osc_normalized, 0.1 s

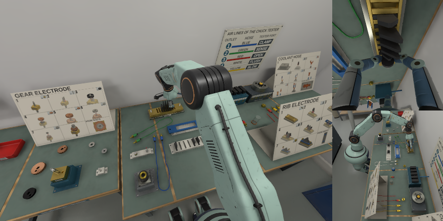R 623 -60 77, 12 -29 -95, 82 -51 26, 90, tips 0 -23 147, 20 12 147, -98 57 127. Base. Camera 51 184 650, 66 -22 -72, -32 -95 0

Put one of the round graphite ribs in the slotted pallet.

[-0.001, -0.003, -0.010, 0.000, 0.000, 0.000, -0.06, 0.000, 0.000, 0.000, 0.000, 0.000, 0.000, 0.000, 0.000, 0.000, 0.000, 0.000, 0.000]
